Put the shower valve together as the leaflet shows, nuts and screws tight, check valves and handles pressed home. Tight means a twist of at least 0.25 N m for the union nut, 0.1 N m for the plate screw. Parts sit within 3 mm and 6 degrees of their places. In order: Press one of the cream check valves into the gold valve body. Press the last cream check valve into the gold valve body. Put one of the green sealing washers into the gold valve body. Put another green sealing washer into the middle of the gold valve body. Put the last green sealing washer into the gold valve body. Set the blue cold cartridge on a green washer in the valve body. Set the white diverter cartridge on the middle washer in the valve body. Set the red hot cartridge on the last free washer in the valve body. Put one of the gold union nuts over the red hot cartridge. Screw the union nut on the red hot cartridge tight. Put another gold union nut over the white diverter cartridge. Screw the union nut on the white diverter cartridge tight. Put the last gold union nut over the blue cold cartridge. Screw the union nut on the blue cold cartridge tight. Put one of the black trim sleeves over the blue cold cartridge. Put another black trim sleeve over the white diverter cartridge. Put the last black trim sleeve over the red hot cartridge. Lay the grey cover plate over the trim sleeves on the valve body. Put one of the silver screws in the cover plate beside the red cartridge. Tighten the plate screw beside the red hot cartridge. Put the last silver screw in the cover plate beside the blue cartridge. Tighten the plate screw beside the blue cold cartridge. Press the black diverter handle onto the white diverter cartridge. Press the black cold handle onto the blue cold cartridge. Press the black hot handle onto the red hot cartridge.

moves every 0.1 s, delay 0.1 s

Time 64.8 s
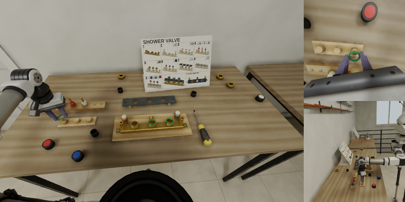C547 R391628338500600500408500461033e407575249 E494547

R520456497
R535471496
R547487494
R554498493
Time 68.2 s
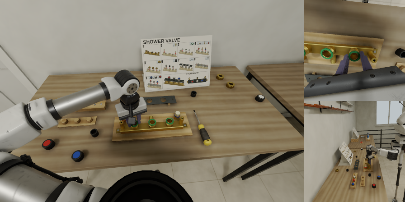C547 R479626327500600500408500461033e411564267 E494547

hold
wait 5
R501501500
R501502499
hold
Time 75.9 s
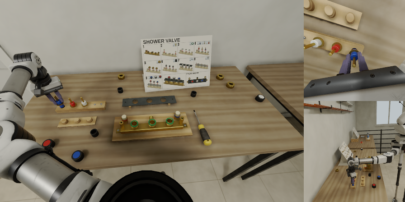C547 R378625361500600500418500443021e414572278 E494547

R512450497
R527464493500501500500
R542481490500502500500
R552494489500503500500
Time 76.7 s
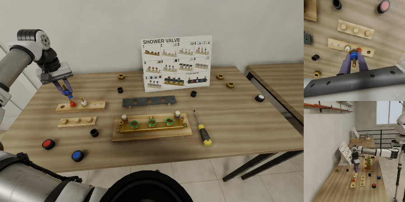C547 R405605355499600500416499446021e411561266 E494547

R555500488500502499500
R555501488500503499500
R555501488
R555501489500502499500
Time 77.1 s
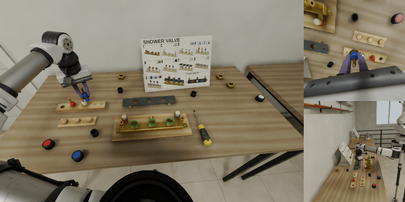C547 R426605350499600500414499449021e411560262 E494547

R556500489500502499500
R556501488500503499500
R556501488
R556500488500502499500
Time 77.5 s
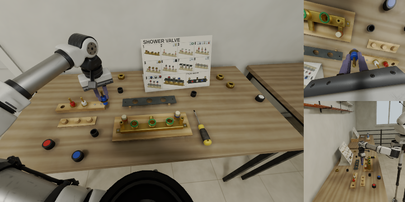C547 R448605345500600500412500452021e411558264 E494547

R556499488499502500500
R555499488499503500500
R555499489
R554500490500502499500
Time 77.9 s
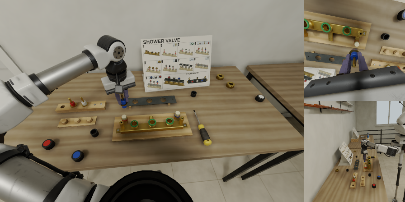C547 R471605341499600500411499455021e414555271 E494547

R554501490500502499500
R554501489500503499500
R554500489
R554500488500502500500
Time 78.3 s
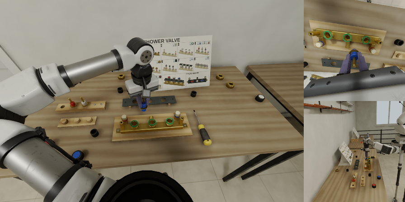C547 R493605336500600500410500457021e420552283 E494547

R553501488500502500500
R547506490500502500500
R537513492500502499500e521496524
R521519495
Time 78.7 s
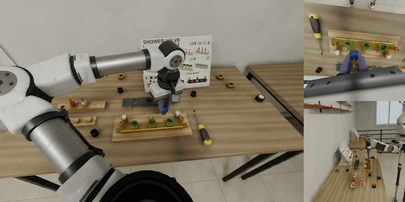C547 R511606332499600500409499460021e431548296 E494547

R508521498
R500516500
R500509500
R500503500
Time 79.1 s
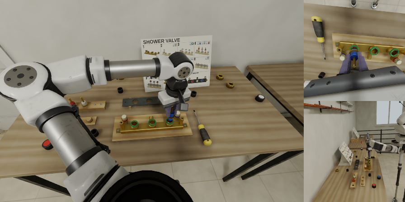C547 R519613330500600500408500461021e434550301 E494547

R500501500
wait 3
R500500500
R500502501
R500504501
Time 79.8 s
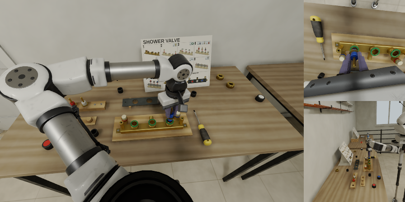C547 R519615331500600500408500461021e434550301 E494547

R500505501
R500504501
R500504500
R501505500
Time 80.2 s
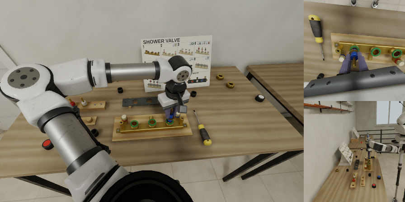C547 R519616331500600500408500461021e434551301 E494547

R501505500
R500504501
R500504500
R500504500
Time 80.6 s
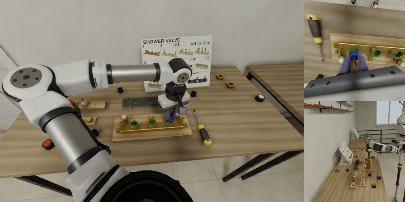C547 R519618331500600500408500461021e434552302 E494547

R500505500
R500505500
R500504500
R500504500
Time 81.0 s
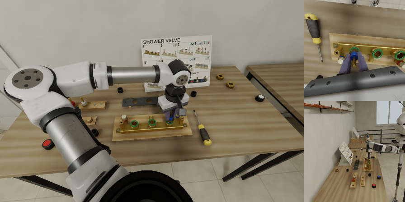C547 R519620331500600500408500461021e434553302 E494547

R500504500
R500505500
R500504500
R500504500
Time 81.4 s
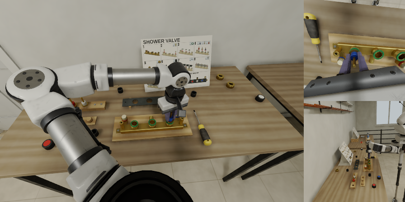C547 R519622331500600500408500461021e434553302 E494547

R500504500
R500504500
R500500500
hold
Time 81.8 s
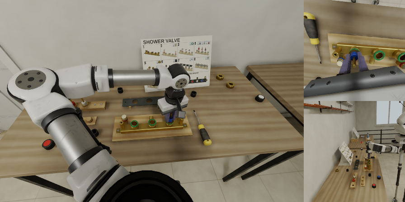C547 R519623331500600500408500461021e434554303 E494547

hold
hold
hold
hold
R500500500500500500521
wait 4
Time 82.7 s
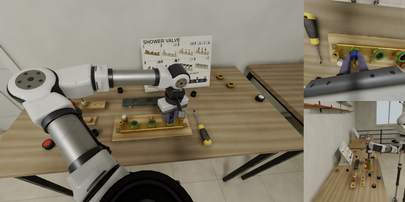C547 R519623331500600500408500461024e434554302 E494547

hold
hold
hold
R500491500
R500480500
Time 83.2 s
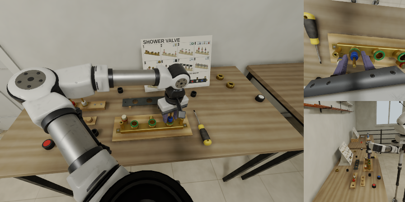C547 R519623331500600500408500461042e434554302 E494547

R499467501
R496460501
R482463505
R467474510500499500500
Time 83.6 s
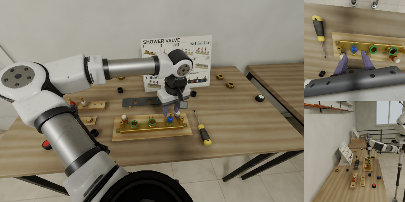C547 R518609331500600500408500461042e433549300 E494547

R455488514
R450498514500499500504
R448503515500499501500
R448503515500498501500
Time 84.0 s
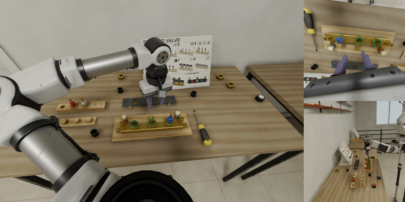C547 R500605336501600500409501460042e425550289 E494547

R448503514
R448503514500498500497
R448503515
R448502515
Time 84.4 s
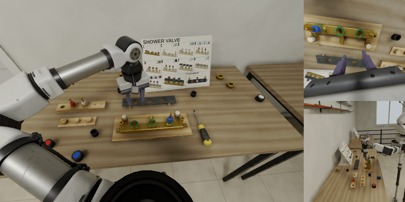C547 R479606342501600500410501457046e417555278 E494547

R448502515500499501508
R448502515500498501500
R448502515
R448502515500498500500
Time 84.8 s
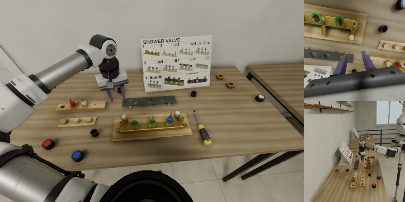C547 R458607349500600500410500456044e414559271 E494547

R448502516
R449502517
R450502516501499501500
R449503516
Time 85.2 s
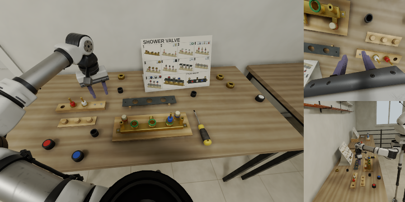C547 R437608355501600500411501455044e412561269 E494547

R448503515500498501500
R449504515
R454511514
R460520512501499501500
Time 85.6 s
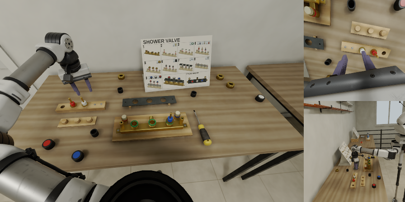C547 R416609361500600500412500453044e413563271 E494547

R475531508
R489537504
R499535501
R500528500
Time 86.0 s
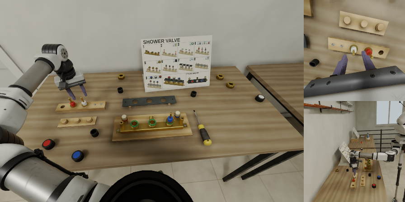C547 R408622363500600500412500452044e413569273 E494547

R500517500500500500500
R500509500
hold
hold
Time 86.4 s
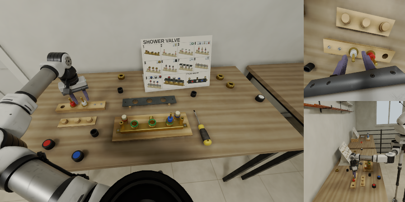C547 R408628363500600500412500452044e412573273 E494547

hold
R501503500500500500503
R502507501500500500494
R502510501
R502510501500500500492
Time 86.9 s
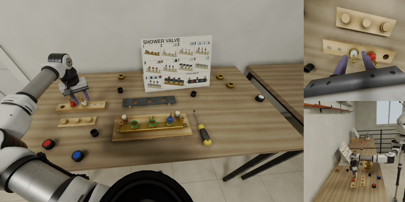C547 R408629363500600500412500452044e412573273 E494547

R501507500
R501504500
R500502500
hold
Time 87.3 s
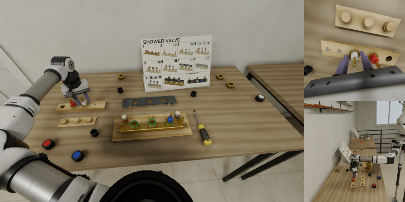C547 R408632364500600500412500452036e412575273 E494547

hold
R500500500500500500475
hold
hold
hold
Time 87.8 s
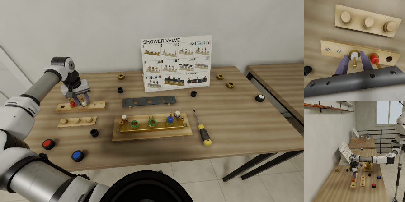C547 R408633364500600500412500452034e412575273 E494547

hold
hold
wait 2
R500490500
R500479500
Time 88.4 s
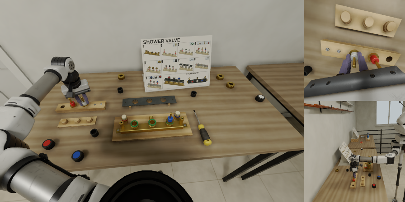C547 R408633364500600500412500452021e412575273 E494547

R500464500
R501456500
R503450499
R509451496
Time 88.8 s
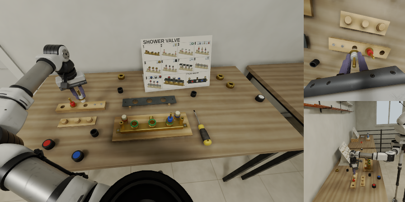C547 R409618364500600500412500452021e412569273 E494547

R525463491
R540479485500501500500
R549492482500502500500
R551498480499502499500
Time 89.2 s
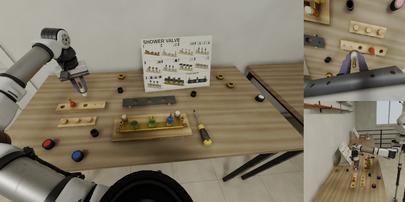C547 R420605359499600501412499453021e413561271 E494547

R551501480499502499500
R552502480
R552502480500502499500
R552501481
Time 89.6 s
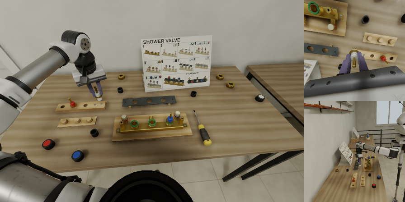C547 R440605351499600500411499455021e412559267 E494547

R552501481500502499500
R553501481
R553500481500502500500
R551499480
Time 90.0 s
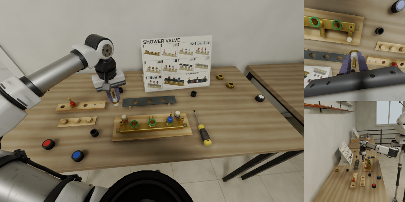C547 R461605344500600501410500457021e413558267 E494547

R551500480499502499500e507490514
R551501480499502499500
R552500481
R551501481500502500500
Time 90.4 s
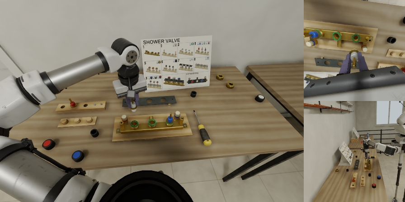C547 R482606336499600500409499459021e415554273 E494547

R544506484
R535514486500501499500
R521520492
R508522497
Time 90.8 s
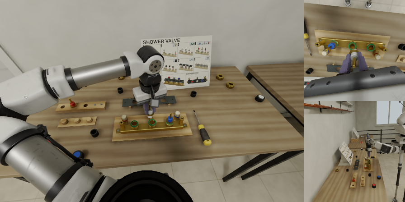C547 R498609329500600500408500461021e420551282 E494547

R501516500
R500509500
hold
hold
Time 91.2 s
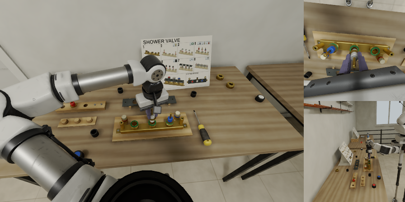C547 R499615329500600500408500460021e420554284 E494547

hold
R499501500
R499503500
R500504500
R500504500
